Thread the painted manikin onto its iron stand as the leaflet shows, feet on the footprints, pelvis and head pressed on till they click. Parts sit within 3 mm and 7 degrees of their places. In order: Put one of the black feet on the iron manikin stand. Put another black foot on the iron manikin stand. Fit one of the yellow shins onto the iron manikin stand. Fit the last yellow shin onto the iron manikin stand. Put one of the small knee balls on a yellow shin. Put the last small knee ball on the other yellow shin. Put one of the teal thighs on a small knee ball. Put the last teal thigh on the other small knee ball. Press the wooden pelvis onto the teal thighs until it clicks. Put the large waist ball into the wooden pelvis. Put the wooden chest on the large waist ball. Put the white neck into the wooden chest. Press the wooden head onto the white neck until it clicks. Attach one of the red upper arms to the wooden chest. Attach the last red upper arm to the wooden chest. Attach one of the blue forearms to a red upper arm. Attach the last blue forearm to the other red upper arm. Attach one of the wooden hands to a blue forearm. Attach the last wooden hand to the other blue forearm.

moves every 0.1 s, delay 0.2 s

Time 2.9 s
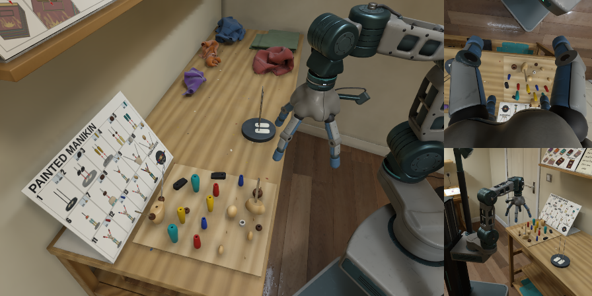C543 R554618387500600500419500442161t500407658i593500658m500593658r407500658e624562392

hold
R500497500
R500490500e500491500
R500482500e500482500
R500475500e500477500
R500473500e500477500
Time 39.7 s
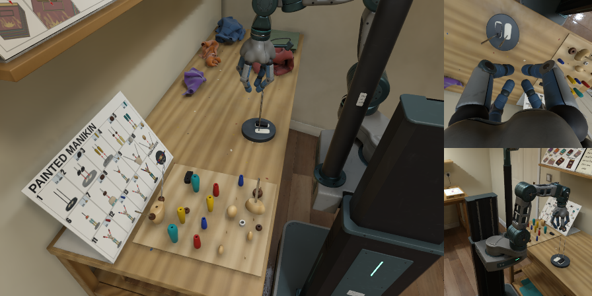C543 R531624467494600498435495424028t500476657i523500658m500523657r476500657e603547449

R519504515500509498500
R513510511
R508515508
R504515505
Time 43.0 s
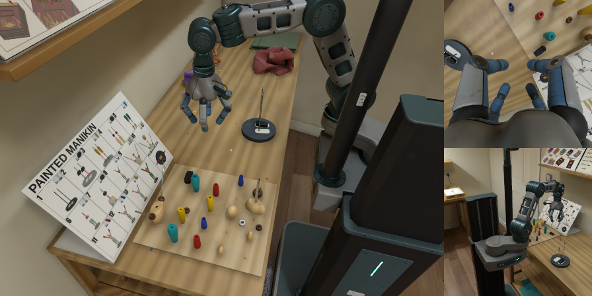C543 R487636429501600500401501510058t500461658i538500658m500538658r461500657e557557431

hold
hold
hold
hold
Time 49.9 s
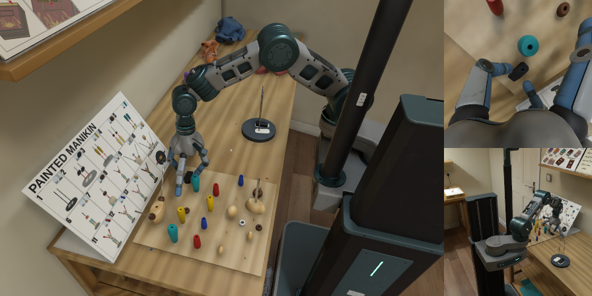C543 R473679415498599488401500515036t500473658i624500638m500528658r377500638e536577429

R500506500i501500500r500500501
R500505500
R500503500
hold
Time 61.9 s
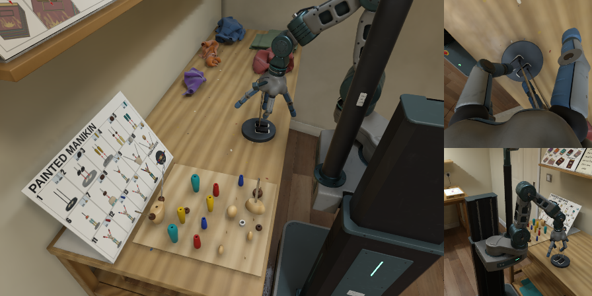C543 R542658475487599501507500600035t500473658i610500649m500527658r390500649e599547449

Ri506500495r494500495
Rr494500495
Ri502500498
R500499500
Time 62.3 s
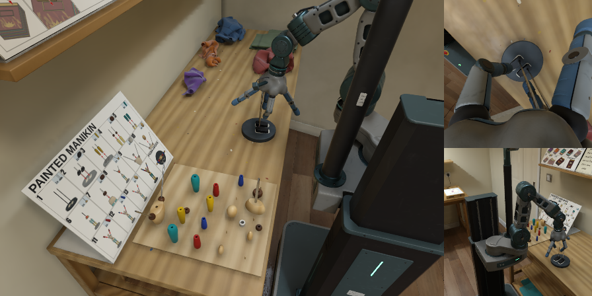C543 R542658475487599501507500600037t500472658i622500640m500528658r380500642e599547449

R500496499
R501493499
R502489499
R502486500
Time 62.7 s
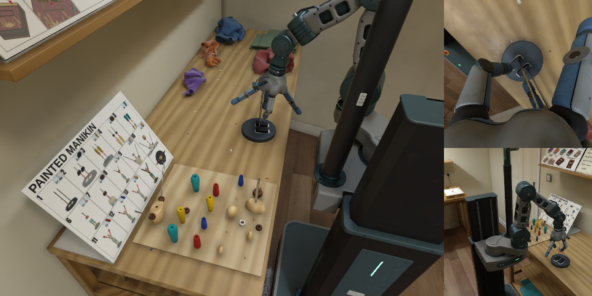C543 R542657475487599501507500600037t500472658i623500639m500528658r376500639e601547448

R502483500
R501480500
R501473500
R501467499
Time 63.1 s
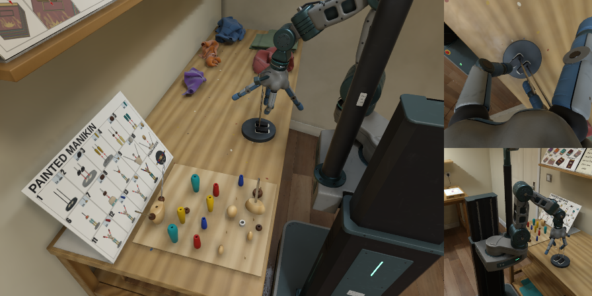C543 R543652475487599501507500600037t500472658i624500639m500528658r376500638e604546446

R501462500
R501459500
R499459497
R497463492m500501500
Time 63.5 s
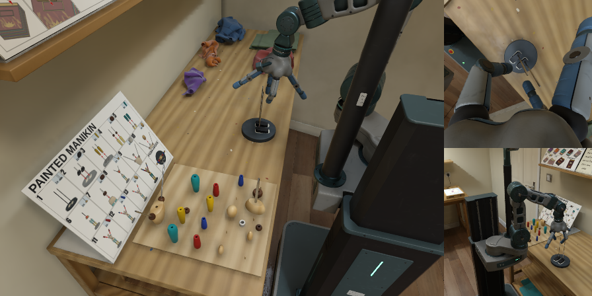C543 R543638474487599501507500600037t500472658i624500639m500528658r376500638e611546443

R493475488500496499500
R491486487501492499500t500499500m500502500
R491495488501488499500m500501500
R491498488501486499500t500498500m500502500
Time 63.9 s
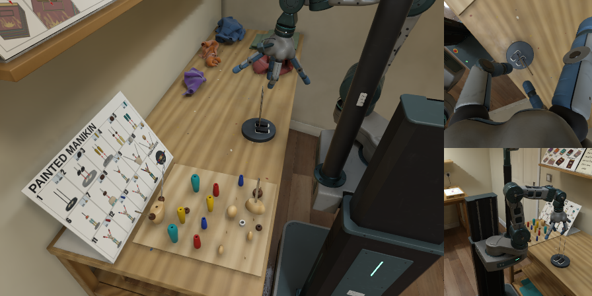C543 R542623472487599501505500600037t500472658i624500639m500528658r376500638e615547440

R491501486500486500500t500498500
R490502482500485500500t500497500m500502500
R489503478501483499500m500502500
R487504475501482499500t500497500m500503500
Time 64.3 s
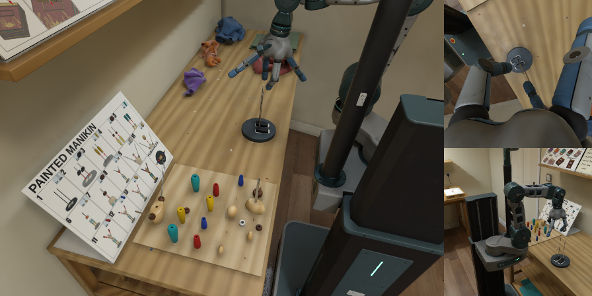C543 R538622466488599500486498599041t500470658i624500639m500530658r376500638e613547440

R487505475501482500500
R487505476501482500500t500498500m500503500
R487504475501482499500
R485503475501482499500t500498500m500503500
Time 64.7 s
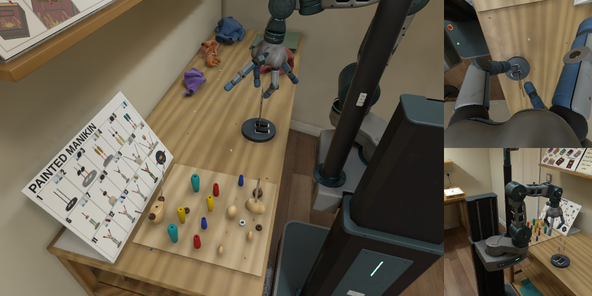C543 R533624456489599499461497592046t500467658i624500639m500532658r376500638e610546440

R485503475501482500500t500498500m500502500
R486504476501482500500t500497500m500503500
R487504475501482499500
R487504475501482499500t500497500m500503500
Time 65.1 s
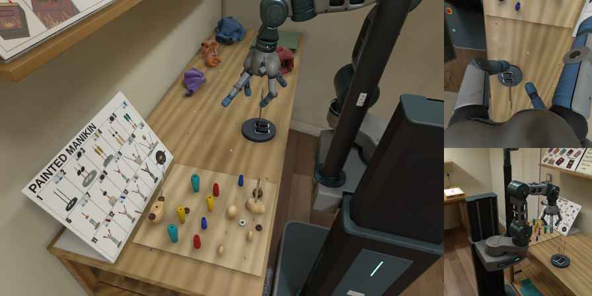C543 R527625445490600498438496578051t500465658i624500639m500535658r376500638e604546440

R485504475501482500500
R485504475501482500500t500497500m500502500
R485505474501482499500
R485504474501482499500t500498500m500502500
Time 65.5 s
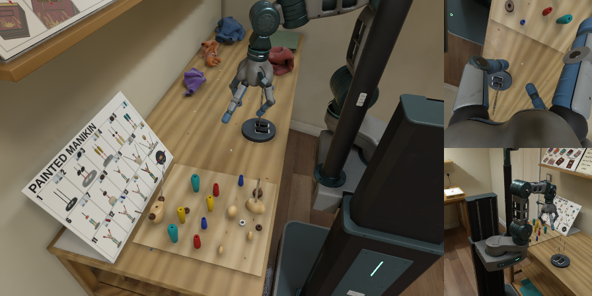C543 R522627435492600497419495559057t500462658i624500639m500538658r376500638e597546438

R486504475500482500500
R487504477500482500500t500498500m500503500
R487504476501481500500
R487505475501481500500t500497500m500503500
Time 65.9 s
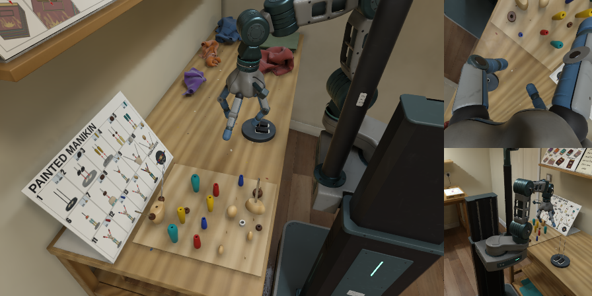C543 R515629424495600497406496535061t500460658i624500639m500540658r376500638e589547435

R487505474501482500500
R487504475501482500500t500497500m500503500
R487503474501482499500
R486503474501482499500t500497500m500503500
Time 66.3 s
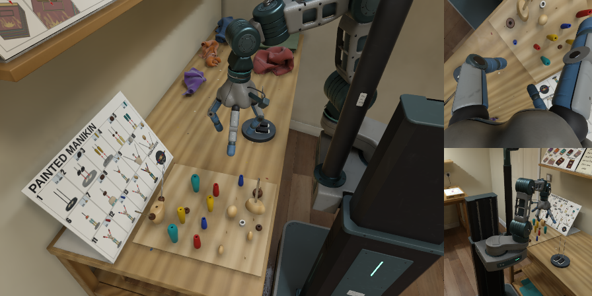C543 R510631413496600497400496508067t500457658i624500639m500543658r376500638e581548431

R486504474501482500500
R487504474501482500500t500498500m500503500
R487503474501482500500
R486504476501482500500t500498500m500503500
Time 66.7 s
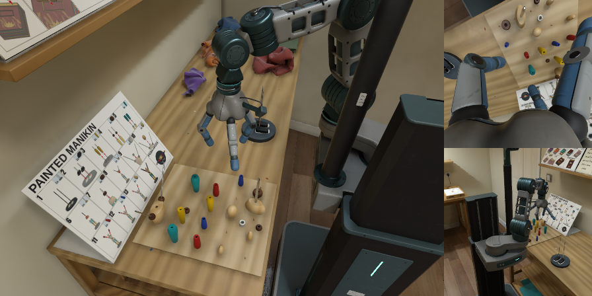C543 R504633402498600498402498481073t500454658i624500639m500546658r376500638e572550425

R488504478501484500500
R490503481501486500500t500498500
R491503484501488500500
R491503487500490500500
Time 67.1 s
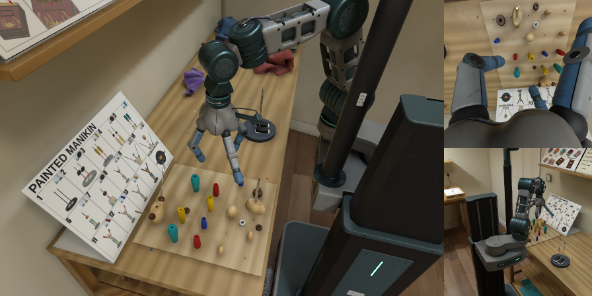C543 R499634392499600499410499456077t500452658i624500639m500548658r376500638e565552418

R494502491500493500500
R497501495500496500500
R499500497
hold
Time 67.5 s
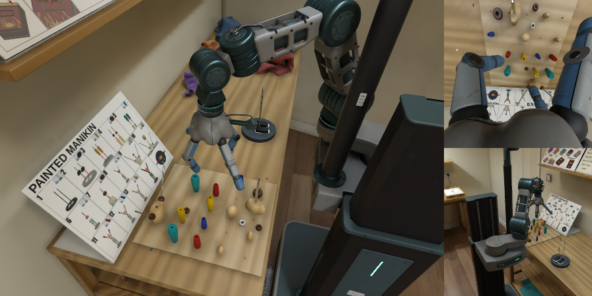C543 R495636386500600500418500443079t500451658i624500639m500549658r376500638e560554414

hold
hold
Rt500497500i499500501m500503500r501500501
Rt500487503i492500507m500513503r508500507
Rt500473503i481500514m500529503r519500514
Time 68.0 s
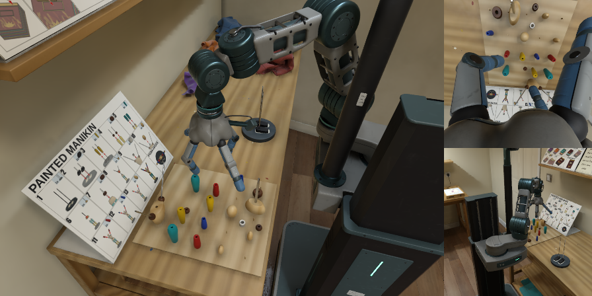C543 R495636385500600500419500442080t500451658i624500639m500549658r376500638e560555414

Rt500464501i474500517m500538500r526500517
Rt500468497i476500514m500532498r524500514
Ri485500507m500521496
hold
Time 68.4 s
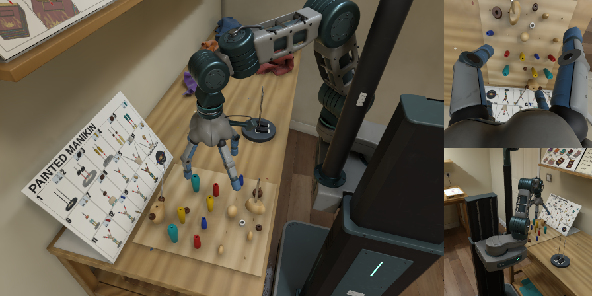C543 R495636385500600500419500442140t500420661i605500653m500579661r395500652e560555414

Rr503500501
hold
R500501500t500511500i488500500m500489500r512500500
R499504499i487500500m500488500r512500500
R499509498t500511500i488500500m500489500
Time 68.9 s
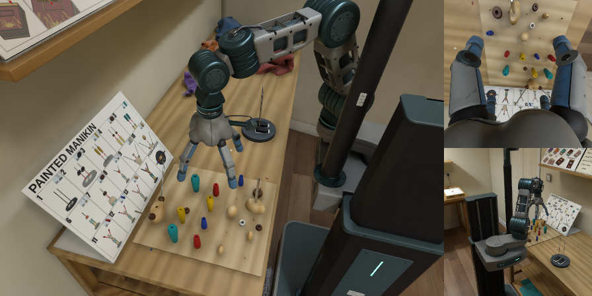C543 R495636385500600500418500442161t500407658i594500657m500593658r407500658e560555414

R498513496t500510499i489500499m500490499r510500499
R498515495t500510500i488500500m500489500r510500500
R497516494t500510500i488500500m500489500r511500500
R497516495t500511500i488500500m500489500r511500500
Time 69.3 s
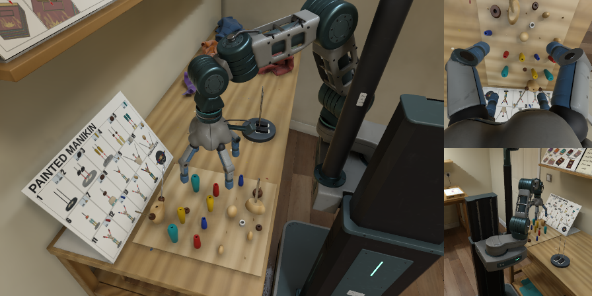C543 R494640384500600500419500442137t500423658i578500657m500578658r421500658e558556412

R498516496t500511500i488500500m500489500r511500500
R499517496t500511500i488500500m500489500r511500500
R499518497t500511500i488500500m500489500r511500500
R499518498t500511500i488500500m500489500r511500500
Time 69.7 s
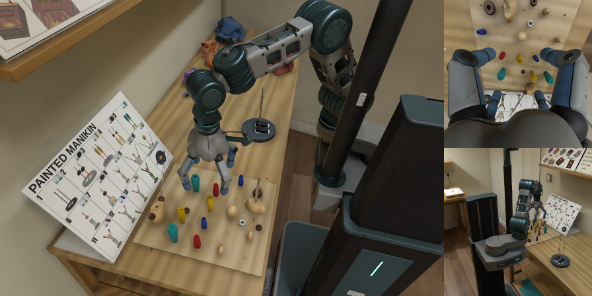C543 R493646383500600500418500442114t500434658i566500657m500567658r432500658e555557411

R500518499t500511500i488500500m500488500r511500500
R501517499t500512500i488500500m500488500r512500500
R501517500t500512500i488500500m500488500r512500500
R501515500t500513500i488500500m500487500r512500500
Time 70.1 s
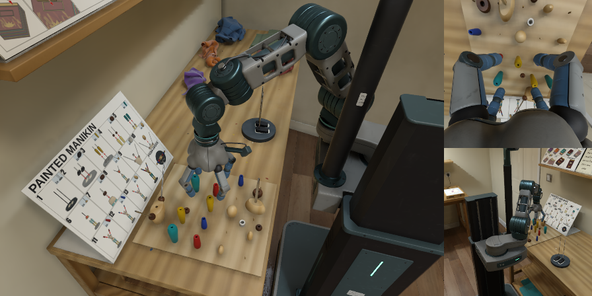C543 R493654381500600500418500442088t500447658i552500658m500554658r444500658e553560409

R501511501t500513500i488500500m500487500r513500500
R501506500t500513500i488500500m500487500r513500500
R500502500t500506500i495500500m500488500r513500500
Rt500505500i495500500m500494500r507500500
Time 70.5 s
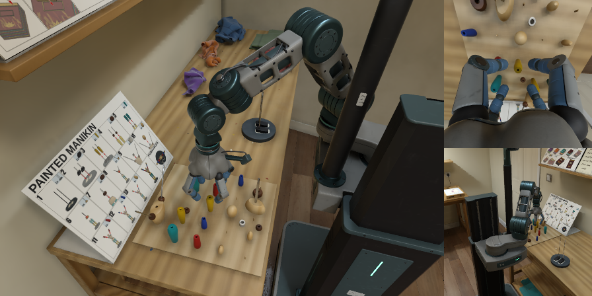C543 R493660381500600500418500442059t500463658i538500658m500540658r458500658e551561409

Rt500502499i499500499m500498499r503500499
Rt500505498i493500498m500495498r505500498
R500501500t500501500i497500500m500498500r502500500
R500503499r502500500
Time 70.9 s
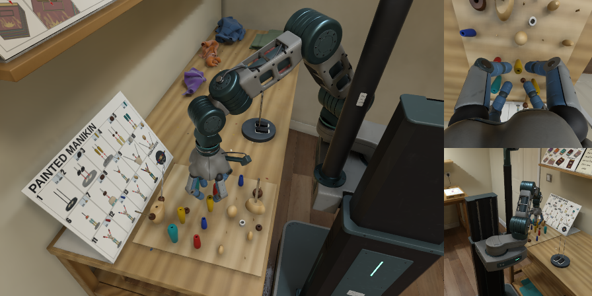C543 R493661382500600500418500442041t500471658i531500658m500530658r469500658e551562409

R500506500
R501509500
R501512500
R501515500
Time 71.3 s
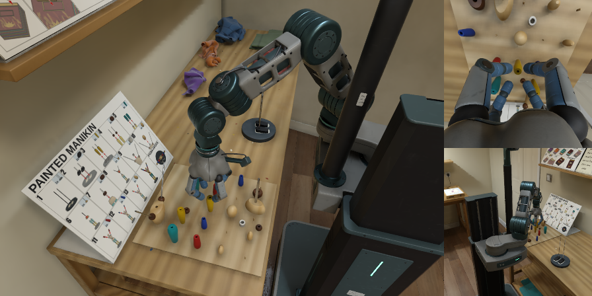C543 R493662381500600500419500442038t500472658i528500657m500528658r471500657e550562408

R501515500
R500513499
R500510499
R500507499
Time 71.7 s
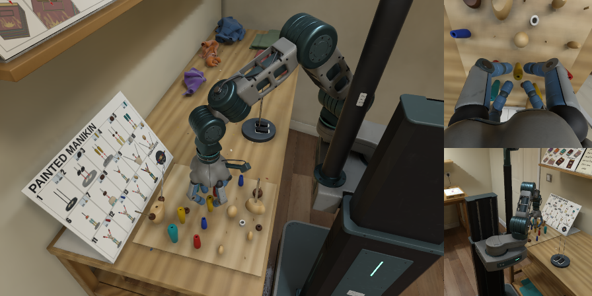C543 R493668381500600500419500442038t500472658i529500657m500528658r471500657e548564408

R500505499
hold
hold
Rt500506500i495500500m500494500r505500500
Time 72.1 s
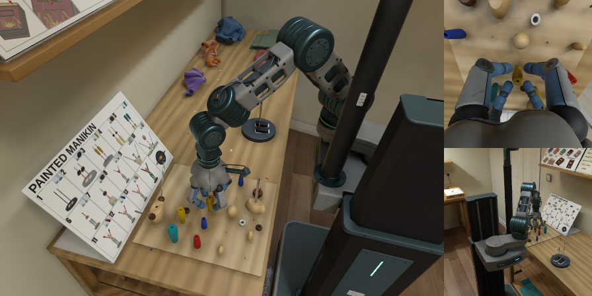C543 R493671381500600500418500442038t500472658i529500657m500528658r471500657e547566407

hold
Rt500506500i495500500m500494500r505500500
Rt500506500i495500500m500494500r505500500
Rt500506500i495500500m500494500r505500500
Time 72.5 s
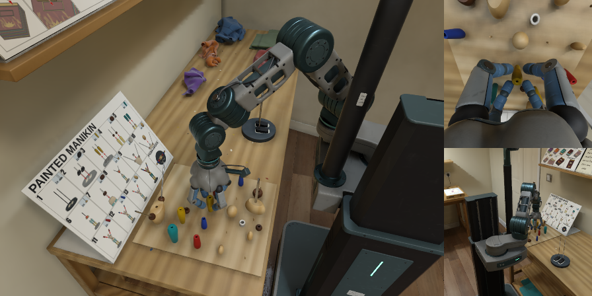C543 R493672381500600500419500442028t500477658i525500658m500524658r475500657e547566407

Rt500506500i495500500m500494500r505500500
Rt500501499i495500500m500499499r505500500
Ri495500500m500499499r500500499
Ri495500500
